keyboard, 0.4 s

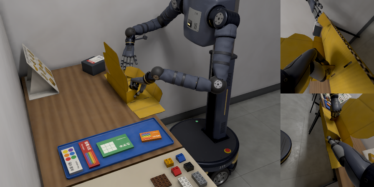R -100 898 1845, 0 100 -1, -13 -1 -99, 28, tips 56 104 74, 26 140 101, 5 152 103, -17 144 98, -40 123 85. L -80 903 1475, -48 86 -18, 50 9 -86, 0, tips 13 -32 121, 18 -44 123, 6 -46 60, -11 -43 56, -22 -42 51. Base. Camera 1733, -3 52 85, 100 5 0

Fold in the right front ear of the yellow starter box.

R> a11 r28 s51 i11 q18 j1 middle -1 -1 1
